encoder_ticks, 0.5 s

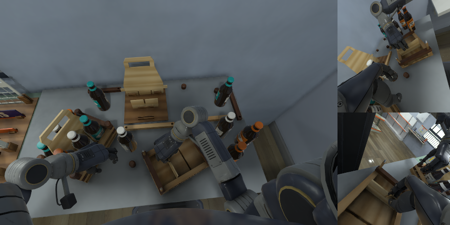R joints -8 0 -12 98 39 -101 -90, 272 -17 67, -1 2 -100, -46 89 2, 0, tips 15 38 124, 24 53 126, 6 52 125, -10 43 55, -22 42 50. L joints -55 -58 47 128 64 -54 -44, 250 203 132, -1 0 -100, -58 81 0, 41, tips 15 -19 124, 24 -75 125, 6 -74 125, -10 -40 66, -21 -39 59. Torso joints 711. Base. Head -6 60. Camera 97 -5 735, 49 -5 -87, -10 -99 0
1952,2052,1913,3158,2488,901,1019,0,15,38,124,24,53,126,6,52,125,-10,43,55,-22,42,50,1419,1389,2582,3505,2774,1435,1545,41,15,-19,124,24,-75,125,6,-74,125,-10,-40,66,-21,-39,59,711,0,0,2048,1983,2732

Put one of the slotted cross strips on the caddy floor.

1952,2052,1913,3157,2488,902,1018,21,15,25,124,24,67,126,6,67,125,-10,42,57,-21,41,51,1419,1388,2582,3505,2774,1435,1545,41,15,-19,124,24,-75,125,6,-74,125,-10,-40,66,-21,-39,59,711,0,0,2048,1982,2732
